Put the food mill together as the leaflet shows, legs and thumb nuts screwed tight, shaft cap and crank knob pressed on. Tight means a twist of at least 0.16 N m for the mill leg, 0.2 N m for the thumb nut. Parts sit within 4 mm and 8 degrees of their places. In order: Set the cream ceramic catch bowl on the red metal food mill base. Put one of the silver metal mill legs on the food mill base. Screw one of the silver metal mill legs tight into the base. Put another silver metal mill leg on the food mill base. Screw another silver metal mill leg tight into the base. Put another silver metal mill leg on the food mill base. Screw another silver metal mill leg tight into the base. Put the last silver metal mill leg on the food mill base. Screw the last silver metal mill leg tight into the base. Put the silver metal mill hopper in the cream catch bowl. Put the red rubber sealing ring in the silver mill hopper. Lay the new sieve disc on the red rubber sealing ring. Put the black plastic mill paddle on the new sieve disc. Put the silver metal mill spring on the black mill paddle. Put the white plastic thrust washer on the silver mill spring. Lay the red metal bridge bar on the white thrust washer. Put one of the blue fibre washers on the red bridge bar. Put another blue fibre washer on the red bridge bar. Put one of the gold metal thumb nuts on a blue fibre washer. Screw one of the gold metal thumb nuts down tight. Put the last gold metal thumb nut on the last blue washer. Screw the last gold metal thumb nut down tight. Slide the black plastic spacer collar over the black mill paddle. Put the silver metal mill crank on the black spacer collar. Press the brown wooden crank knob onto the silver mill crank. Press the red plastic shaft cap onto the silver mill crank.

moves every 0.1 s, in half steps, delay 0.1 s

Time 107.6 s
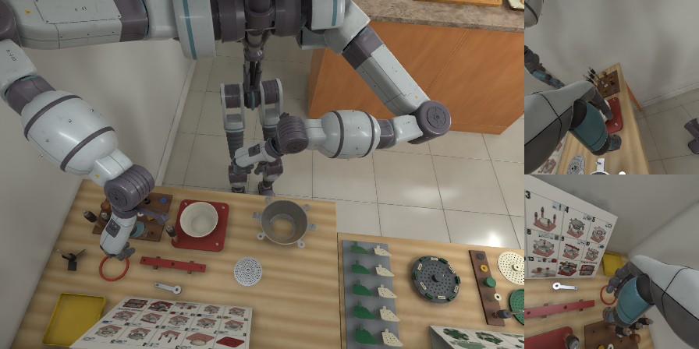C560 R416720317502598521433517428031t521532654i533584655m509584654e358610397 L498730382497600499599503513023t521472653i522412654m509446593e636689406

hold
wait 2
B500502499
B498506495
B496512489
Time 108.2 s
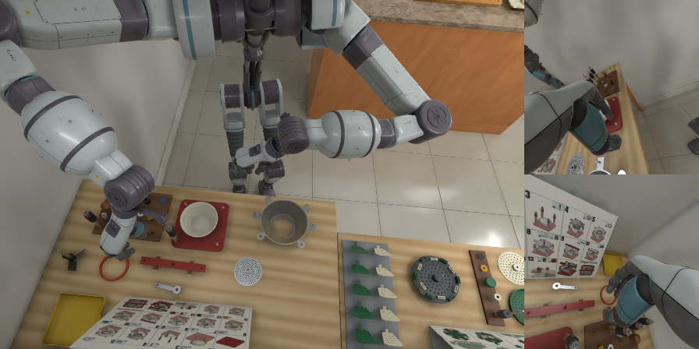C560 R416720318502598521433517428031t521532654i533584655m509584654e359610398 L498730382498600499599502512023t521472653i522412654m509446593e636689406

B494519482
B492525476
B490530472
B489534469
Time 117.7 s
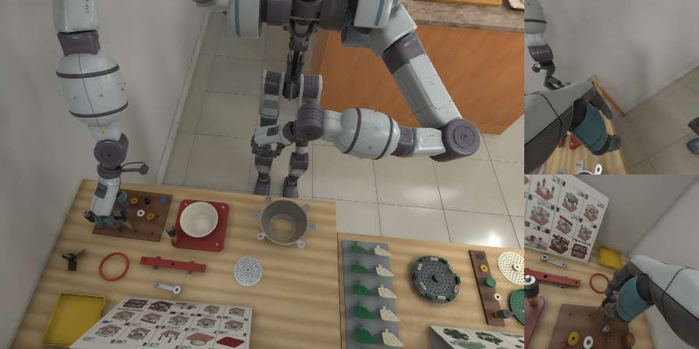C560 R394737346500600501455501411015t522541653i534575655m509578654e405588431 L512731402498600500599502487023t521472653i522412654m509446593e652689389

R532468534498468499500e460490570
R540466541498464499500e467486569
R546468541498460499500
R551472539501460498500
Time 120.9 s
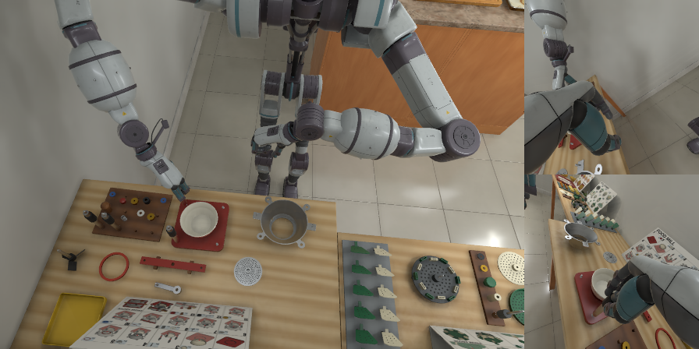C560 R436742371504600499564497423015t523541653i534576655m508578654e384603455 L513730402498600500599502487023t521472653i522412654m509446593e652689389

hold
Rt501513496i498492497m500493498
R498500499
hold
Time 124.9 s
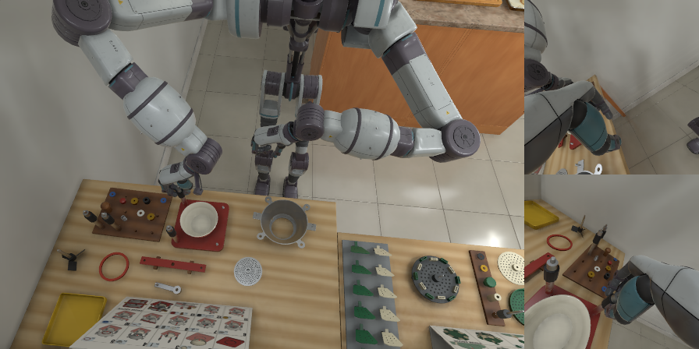C560 R436745371501600500401501515016t520538653i533575654m509576654e400615420 L512730402498600500599502487023t521472653i522412654m509446593e652690389

R499504502502502501500t502506499i500498500m500499500
R499504502502496501500t500501500i500499500m500499500
R497504501500456500500t500499500i500501500m500501500
R497502503498408499500
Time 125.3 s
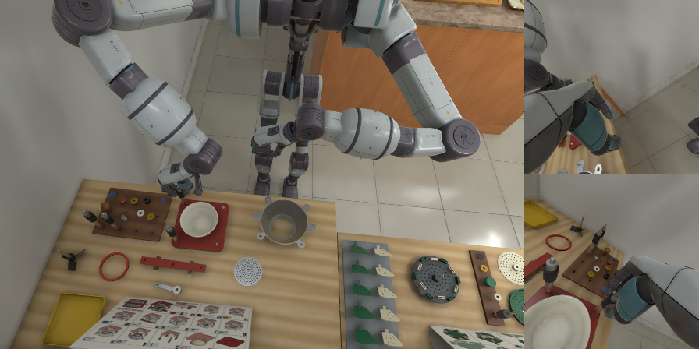C560 R436745371500600500401500512018t520538654i534575654m509577654e400615420 L512730402498600500599502487023t521472653i522412654m509446593e652690389

R497500503499380497500t500499500i500502500m500502500
R499498504499374497500e447474591
R499498504497372497500t499498499i500503500m500503500e444476607
R499498502497380497500t501504499i500499500m500499500
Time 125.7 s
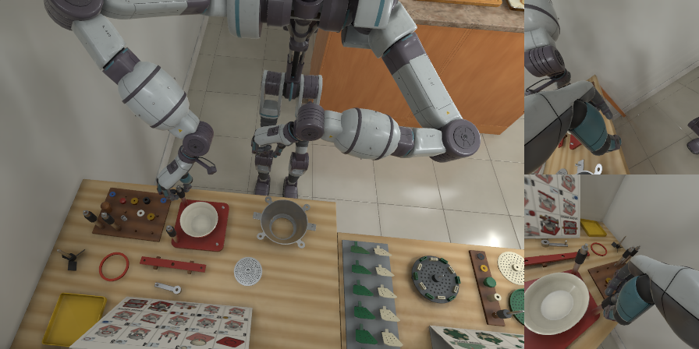C560 R436746371500600501422501437022t520535654i534577654m509579654e391609436 L512730402497600500599502487023t521472653i522412654m509446593e652689389

R499502504497418497500i500496500m500496500
R499500502497462497500t501502500
R500500500498490499500t500502500i500501500m500499500
Rt501512497i499496498m500498498
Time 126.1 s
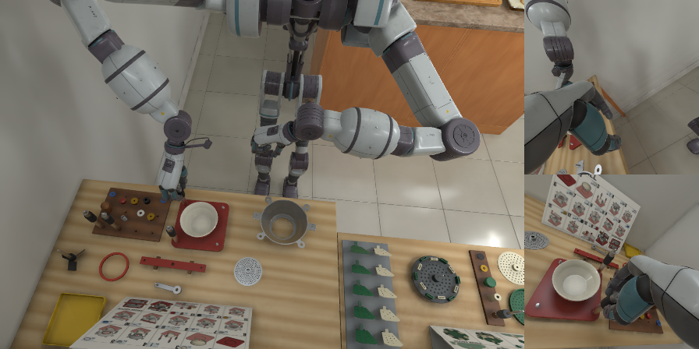C560 R435746371500600500460500408019t521536654i534576655m509575654e385608446 L512730402498600500599502487023t521472653i522412654m509446593e652689389

Rt502522494i498491497m500494497
Rt503526491i498488496m499491496
Rt503527490i498487496m499490496
R499498497501502498500t503528490
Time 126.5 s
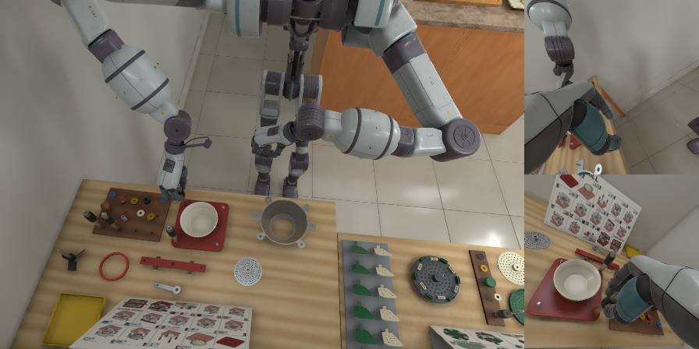C560 R436746371500600500460500408015t521539653i534576654m508574653e385609446 L512730402498600500599502487023t521472653i522412654m509446593e652689389

R501498498500506500500t503527490i498486495
R501498496500514500500
R503498499500524500500e515500473
R501500498500536500500
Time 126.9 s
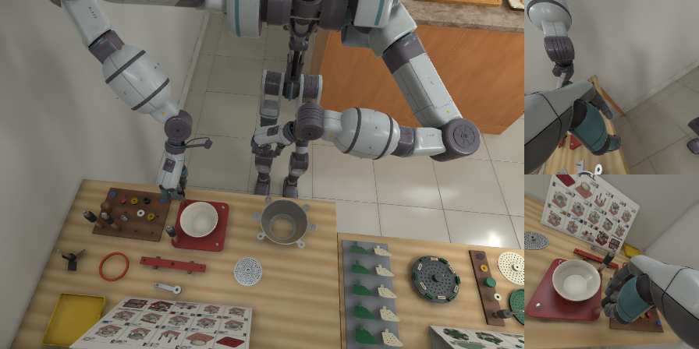C560 R436746371500600500454500411014t520540653i534575654m508574653e386609444 L512730402498600500599502487023t521472653i522412654m509446593e652689389

R501500498502546501500
R501500498502552501500
R501500498502554501500
R501500498501556503500
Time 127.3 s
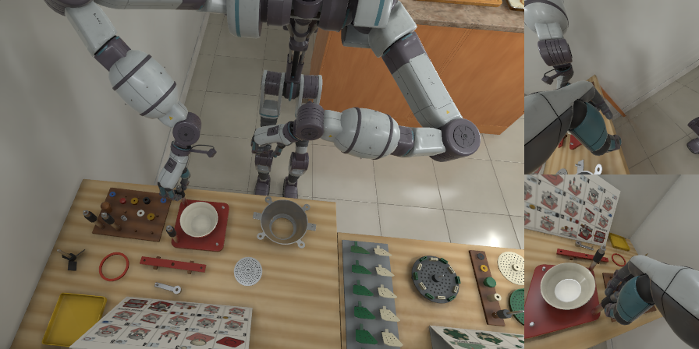C560 R436746371501600500429500430014t520540653i534575654m508574653e390611436 L512730402498600500599502487023t521472653i522412654m509446593e652689389

R501500498501556503500
R501500498501556503500
R501500498502554501500e531506454
R499500497502554501500
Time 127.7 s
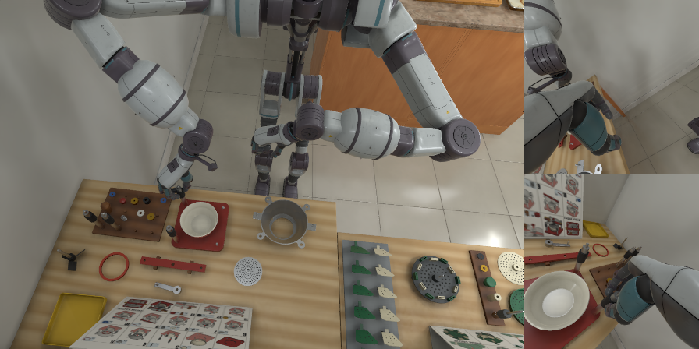C560 R436746371500600500408500461014t520540653i534576654m508574653e395613427 L512730402498600500599502487023t521472653i522412654m509446593e652689389

R499500497502554501500
R499500497502544501500
R499500497500524500500
R498500499500508500500
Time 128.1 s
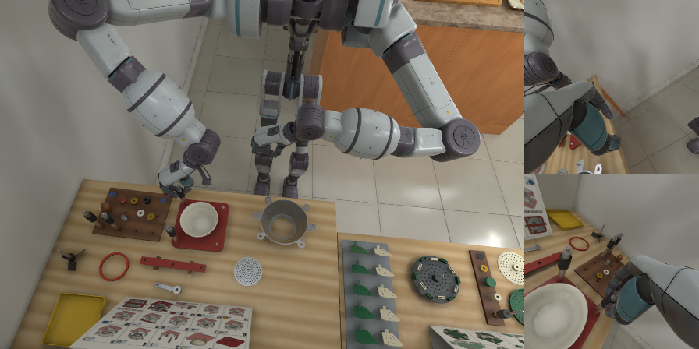C560 R436746371500600500400500493014t520540653i534575654m508574653e398614422 L513730402498600500599502487023t521472653i522412654m509446593e652689389

hold
hold
R500500500t506527490
hold
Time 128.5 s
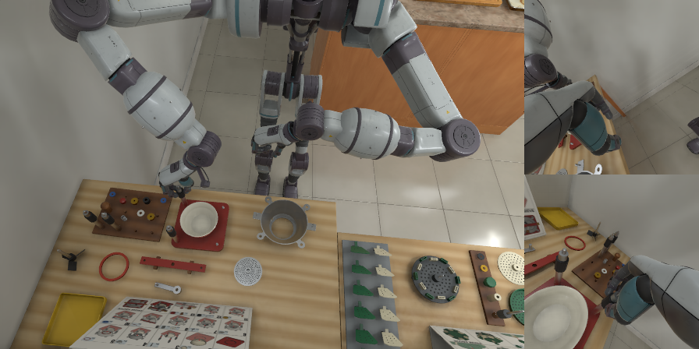C560 R436746371500600500400500494014t520540653i534575654m508574653e398614422 L512730402498600500599502487023t521472653i522412654m509446593e652689389

hold
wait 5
Rt506525491m500492496
R498500499500502500500t503512496i498494498m500496498
R498500499500496500500t499500500i500500501m499500500
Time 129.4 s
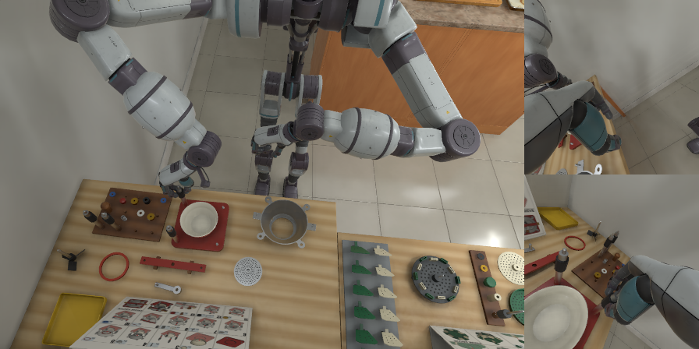C560 R436746371500600500400500494014t520540653i534576654m508574653e398614422 L512730402498600500599502487023t521472653i522412654m509446593e652689389

R499500497500456500500t500499500i500501500m500501500
R499500497501412498500
R498498499499384497500i500501499m501502500
R497498501497378497500t500500499i500502500m500501500e439484607
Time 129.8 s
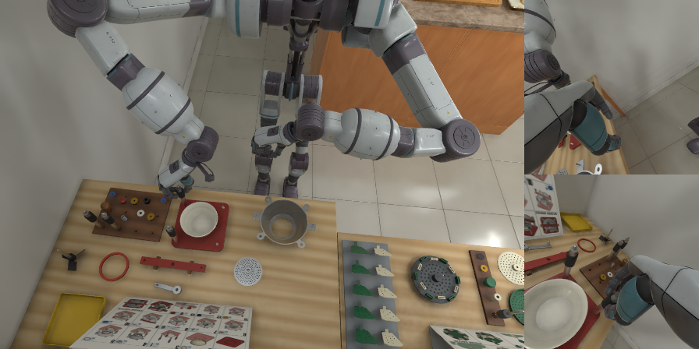C560 R436746371500600501410500457018t520537653i534577654m508575653e393611431 L513730402497600500599502487023t521472653i522412654m509446593e652689389

R497498501497376497500t500498499i500503500m500503500e443482613
R498498499497376497500m500503500e455478605
R498500499497380497500m500502500
R498502499498382495500t499500500m500499500e484474558
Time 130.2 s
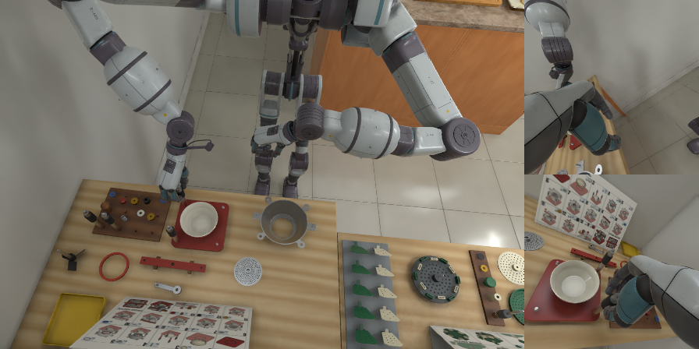C560 R436746371499600501474500404024t520535652i534579654m508579653e385607449 L512730402497600500599502487023t521472653i522412654m509446593e652690389

R497496497498384495500t500500501m500500501
R496496499500382496500m500501501
R497504501501382496500i500501500
R496500499501380496500t501501500
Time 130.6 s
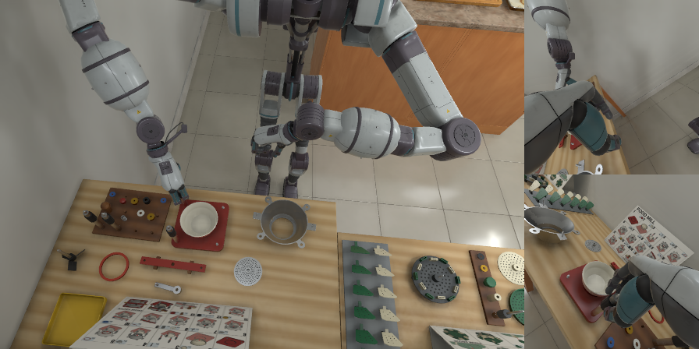C560 R436746371499600500552500415024t520534653i534580654m508579654e386603451 L512731402498600500599502487023t521472653i522412654m509446593e652689389

R497498497501378496500m501502500
R496500499501380496500t501501500i499501501m501500501
R499500497503414497500t501505500i499497500m501496500e517528446
R499500497503458499500i500496500
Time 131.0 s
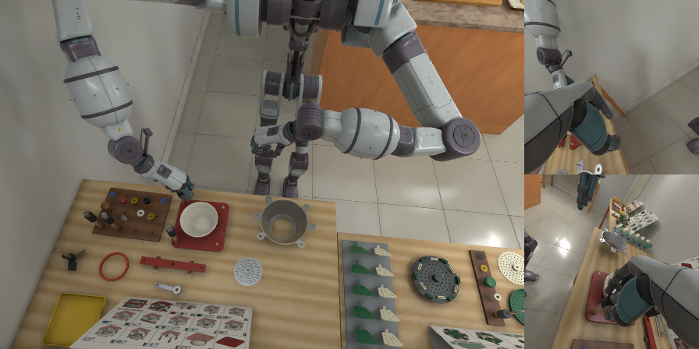C560 R435746371500600499598500480025t521535653i534581655m509580655e389607440 L512730402498600500599502487023t521472653i522412654m509446593e652689389

R501500498503488499500t500505500i500495500m500495500
R500498500t500502500i500499500m500499500
Rt501513496i499494498m499495498
Rt502523492i498490496m499491495
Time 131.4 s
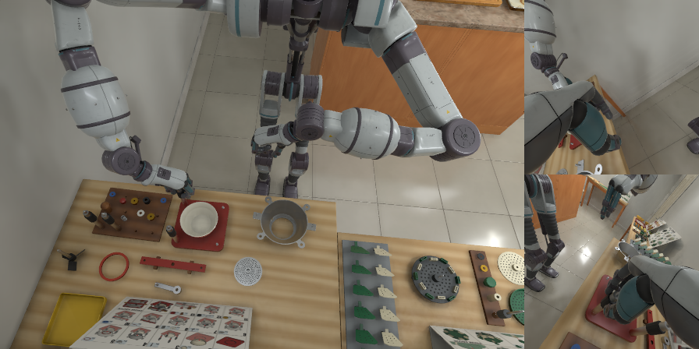C560 R435746371500600500600500490018t521538654i534578655m509576655e389608439 L512730402498600500599502487023t521472653i522412654m509446593e652689389

Rt502518494i498492497m499492496
Rt502519494i498490497m500491496
Rm500491497
R502498501500504500500
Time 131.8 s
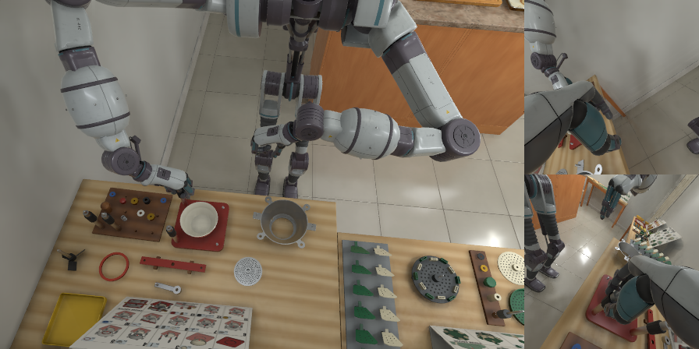C560 R435746371500600500600500490015t521541653i533578654m509575654e389608439 L512730402498600500599502487023t521472653i522412654m509446593e652689389

R504498501500510500500
R504500501500518500500
R502500501500528500500t502522493i499489497m499490496
R502498501500546500500t503525491i499488496m499489495
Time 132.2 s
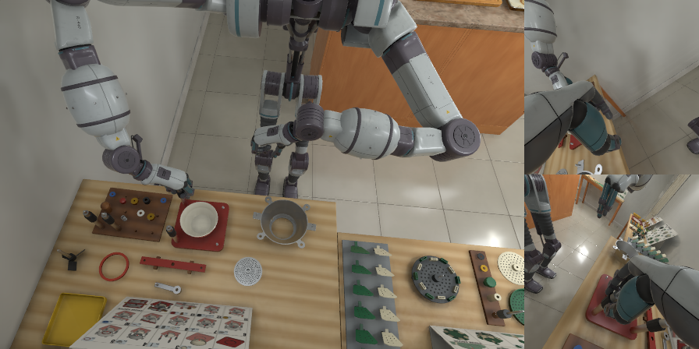C560 R435746371500600500598500482015t521540653i533577654m509575654e388607441 L512730402498600500599502487023t521472653i522412654m509446593e652689389

R502500501499562502500t503528490i498487496m499488495
R500500500499572502500
R500500500499574502500
R501500498500574500500
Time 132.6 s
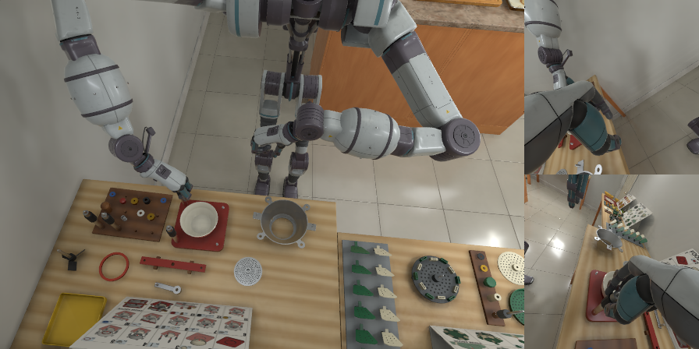C560 R435746371500600500582500443014t521540653i534577654m508574654e386604448 L512730402498600500599502487023t521472653i522412654m509446593e652689389

R501500498500574500500
R501500498499574502500
R501500498499574502500
R501500498499574502500
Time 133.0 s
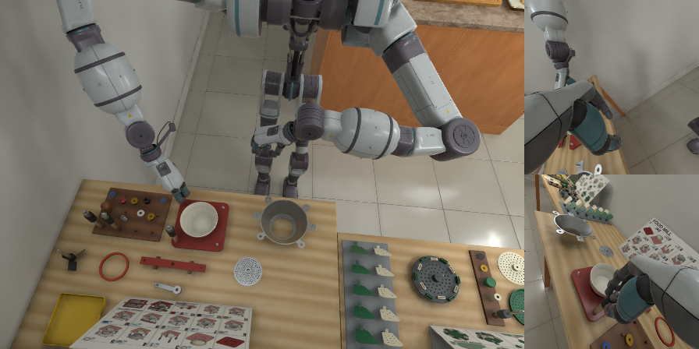C560 R435746371501600500544500410014t520540653i534576654m508574654e385603453 L512730402498600500599502487023t521472653i522412654m509446593e652689389

R501500496501574503500e494514498
R503500497501574503500e499518485
R503502497501574503500e501520475
R503502497499574502500e505524465 Le500500500
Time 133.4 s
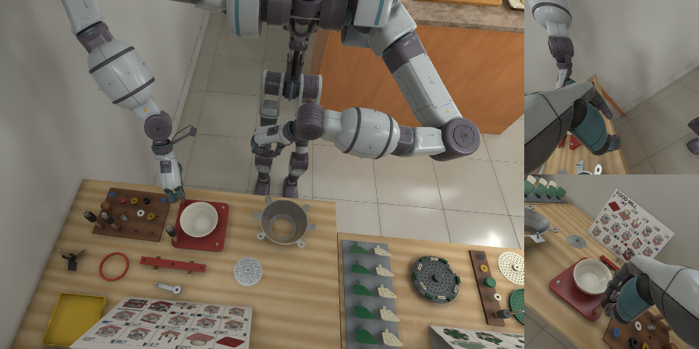C560 R436746371501600500494500400014t520540653i534576654m508574654e384607452 L512730402498600500599502487023t521472653i522412654m509446593e652690389

R503502499501574503500t505529489
R501502496501574503500
R503502497501574503500e529514430
R501502496501574503500
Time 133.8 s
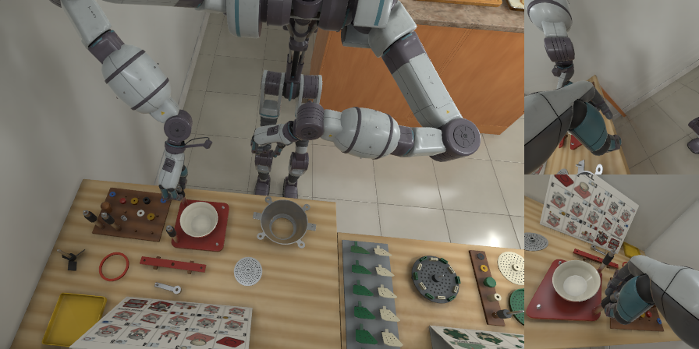C560 R436746371501600500446500416014t520540653i534576654m508574654e387611442 L512730402498600500599502487023t521472653i522412654m509446593e652689389

R501502496501574503500
R501502498501574503500e541510428
R501502498502574501500
R499504497502574501500
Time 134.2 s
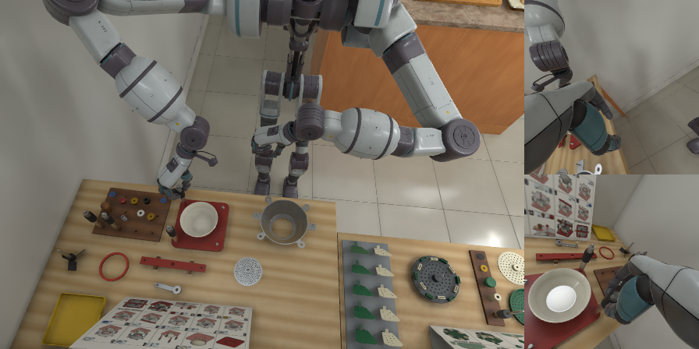C560 R436746371500600499412500453014t520540653i534576654m508574654e393613429 L512730402498600500599502487023t521472653i522412654m509446593e652690389

R499502497504572501500
R499502497504552501500
hold
R498502499500506500500
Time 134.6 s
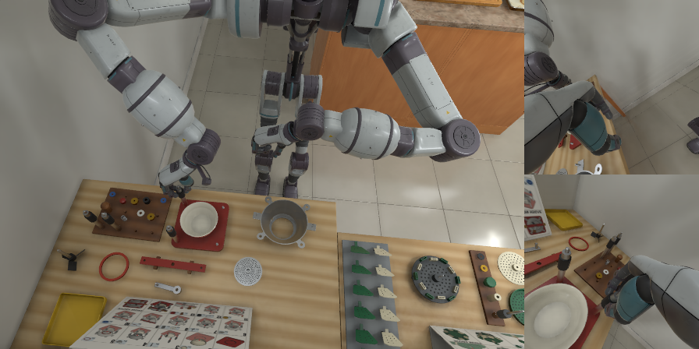C560 R436746371500600500400500493014t520540653i534576654m508574654e398615423 L513730402498600500599502487023t521472653i522412654m509446593e652690389

hold
Rt506528490i497487496
Rt504517495i498492498m500493497
Rt500503499i500499499m500499499
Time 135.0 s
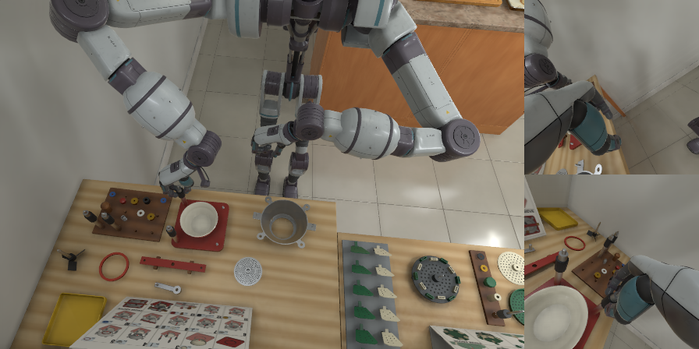C560 R436746371500600500400500494014t520540653i533576654m508574654e398615423 L512730402498600500599502487023t521472653i522412654m509446593e652690389

Rt499500500i501500500m500501500
Rt499500500i500501500
Rt500500499m500501500
Rt500500499i500501500m500502500
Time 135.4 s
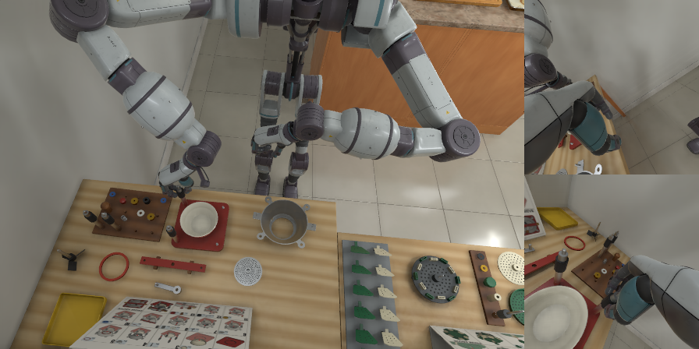C560 R436746371500600500400500494019t520537653i534578654m508575654e398615423 L512730402498600500599502487023t521472653i522412654m509446593e652690389

Rt500497500i500504500m500505500
Rt500497500i500505500m500505500
Ri500502500m500503500
Rt501499500
Rm501501500
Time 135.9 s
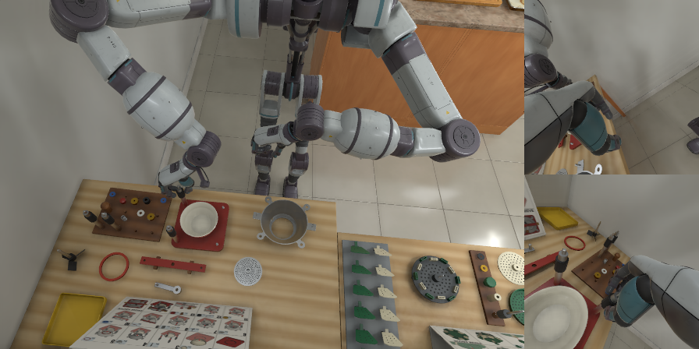C560 R436746371500600500400500494026t520534653i534581654m508581654e398615423 L512730402498600500599502487023t521472653i522412654m509446593e652690389

hold
Rt501500500
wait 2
R500502504500502500500
R502502507500496500500
R502502507500454500500
R499500504500408500500
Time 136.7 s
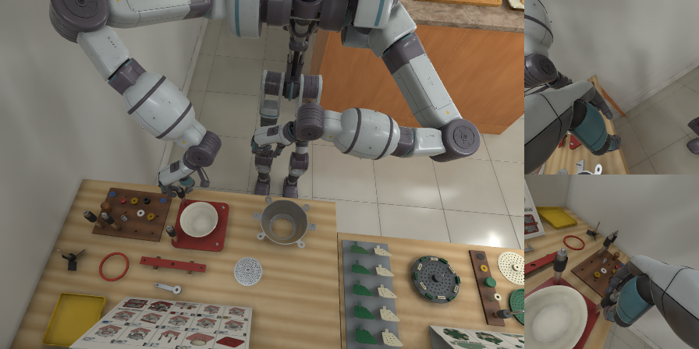C560 R436746372500600500400500491026t521534653i534581654m509581654e397615424 L512730402498600500599502487023t521472653i522412654m509446593e652690389

R499498504499378497500e447476593
R499498504497372497500
R499498502497372497500e441480619
R499500502497376497500e454482609
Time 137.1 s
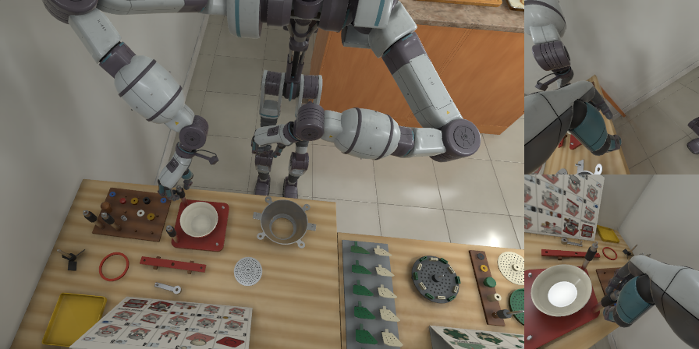C560 R436746372500600501438500422026t521534653i534582655m509581654e387610443 L512730402497600500599502487023t521472653i522412654m509446593e652689389

R500498500497378497500i499499500e471472585
R501496498498382495500
R500498500500382496500
R498498499500384496500
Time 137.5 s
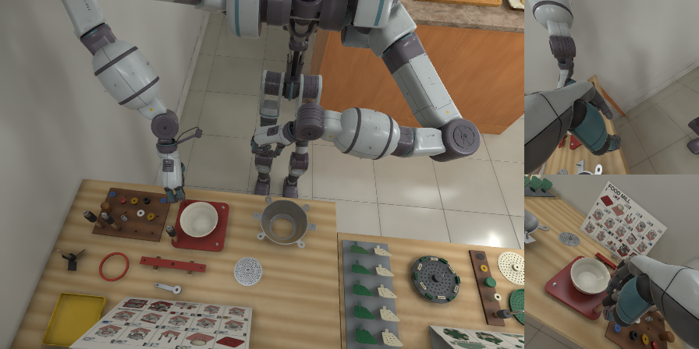C560 R436746372499600500516500401026t521534653i533581655m509582654e384604453 L512730402498600500599502487023t521472653i522412654m509446593e652690389

R498498499500380496500
R498500499500376496500m500499500e511512459
R498500499501372496500
R498500499501372498500e524530426 Le498504499
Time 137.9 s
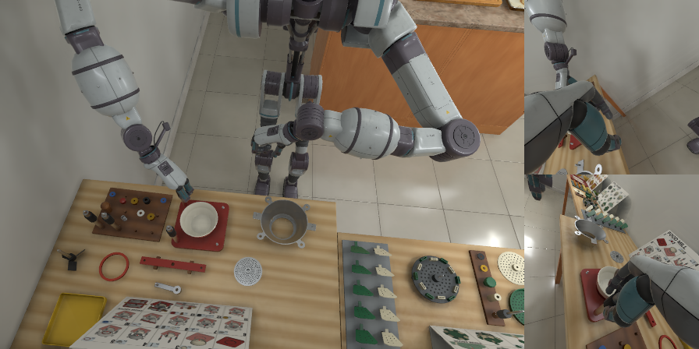C560 R436746372500600499584500446026t521534653i533581655m509581654e387605446 L512730402498600500599502487023t521472653i522412654m509446593e652690388

R499496497501398498500
R501498498503446499500
R500502500
hold
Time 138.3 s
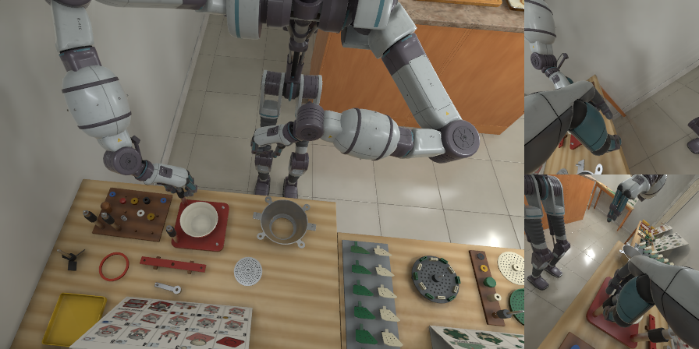C560 R436746372500600499600500500026t521534653i533581655m509581654e390608438 L512731402498600500599502487023t521472653i522412654m509446593e652690389

hold
R497500497500496500500t500501500i500498500m500499500
R495498492500502500500t500504500i500495500m500496500
R497498492502546501500m500496500
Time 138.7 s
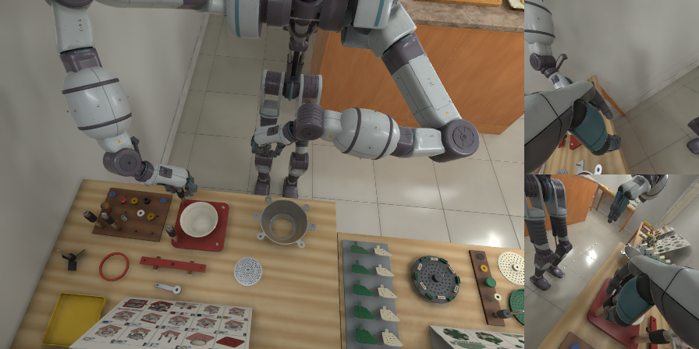C560 R435746372500600499600500501025t521535653i533580655m509580654e390608437 L512730402498600500599502487023t521472653i522412654m509446593e652690389

R499500497502594501500t500504500m500496500
R499498504499622502500t500501500m501500500
R498498506499628502500t501506499i500496499m500499499
R499500504499624502500t502511497i499494498m500496498
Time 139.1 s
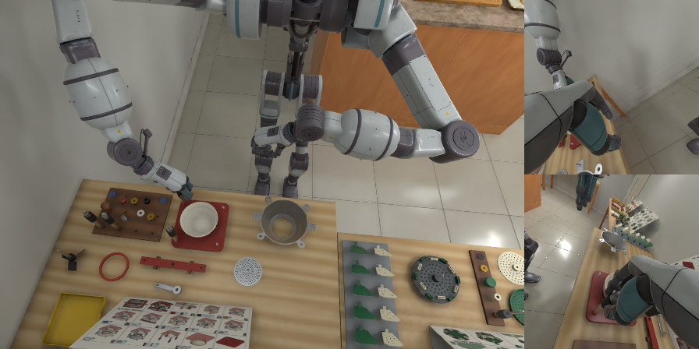C560 R435746371500600501582501442019t521538653i534578655m509578654e386603448 L512730402498600500599502487023t521472653i522412654m509446593e652690389

R500502500499620502500t502512497i499493498m499494498
R500502500499618504500t501512497i499492498m499492498e482518523
R499500502499618504500m499494498e487530501
R499500502499618504500m500495498e498538471 Le499500502
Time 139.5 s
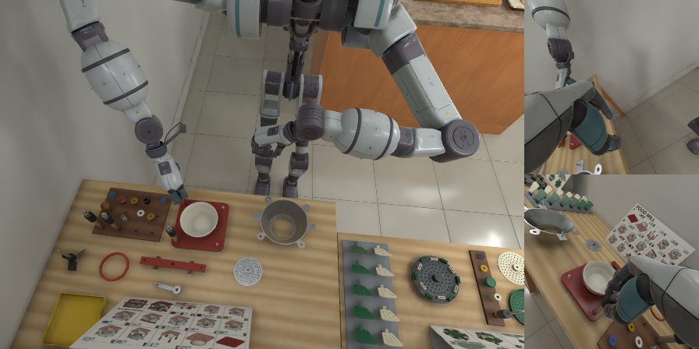C560 R436746371501600501512501401016t521539653i534576655m509576654e384605453 L513730402498600500599502487023t521472653i522412654m509446593e652689389

R499504502501620503500e513538439
R500502500500624504500t501510497i498494498m500497499
R500504500502626505500t501509497e550524388
R498504499502628505500m500498499
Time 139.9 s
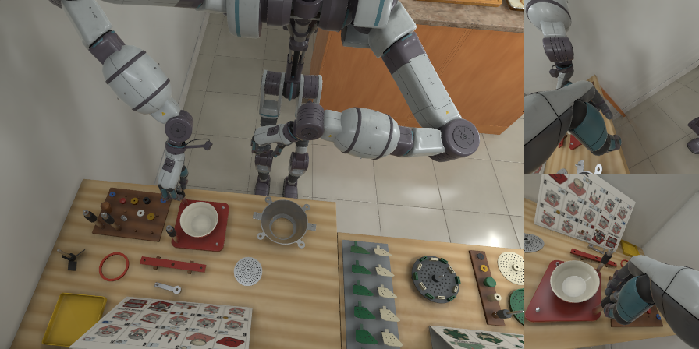C560 R436746371502600500434501425016t521539653i534576655m509575654e388612438 L513730402498600500599502487023t521472653i522412654m509446593e652690389

R498502499502628505500
R499502502503604503500t500505499i500498500m500499500
R499502502503558503500t500501500i500501500m500501500
R497502501502494501500t501500500i500501500
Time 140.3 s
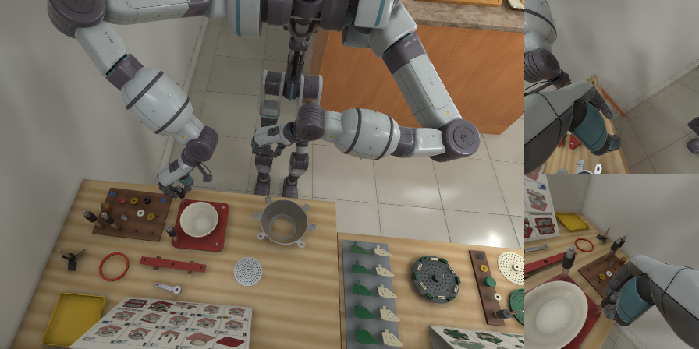C560 R436746371501600499400501492017t521538653i534576655m509575654e397616424 L513731402498600500599502487023t521472653i522412654m509446593e652690389

R497502503502430501500t501500500i500501500m500501500e480480535
R497500503500390500500t501500500i500501500m500502500
R499498502498374499500t499500500i500502500e445476599
R499498502497372497500t499499500i500503500m500503500e440480616
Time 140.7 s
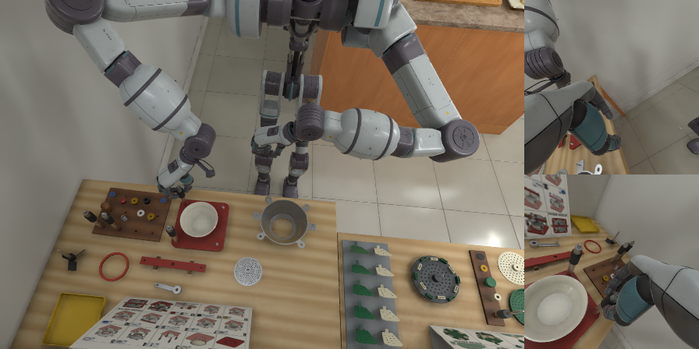C560 R435746371500600501415500447021t522536653i534578655m509577654e390612435 L513730402497600500599502487023t521472653i522412654m509446593e652690389

R499498502497372497500
R499498502497376497500e461478601
R498496499497380497500i500502500m500502501
R499496497497382497500i500501500
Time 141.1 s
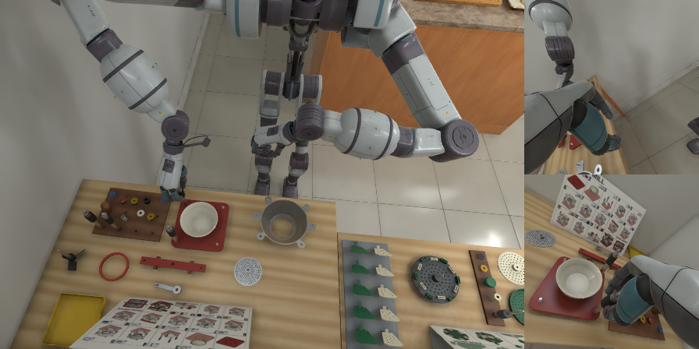C560 R435746371499600500485500401024t521535653i534580655m509579654e384606452 L512730402498600500599502487023t521472653i522412654m509446593e652690389

R500500500500382496500
R498500499500382496500
R498498499500380496500m500501500e514498463
R498500499501378496500e515518450 Le500498500
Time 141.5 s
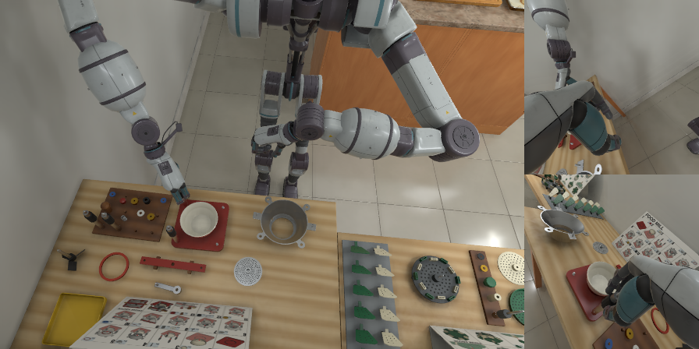C560 R435746371499600499562500421025t521535653i534581655m509580654e386603450 L512730402498600500599502487023t521472653i522412654m509446593e652690389

R498500499501374496500
R498500499503378499500t500502500i500498500m500499500
R500502500503414499500t500505500i500495500m500495500
R501500498503464499500i500495500
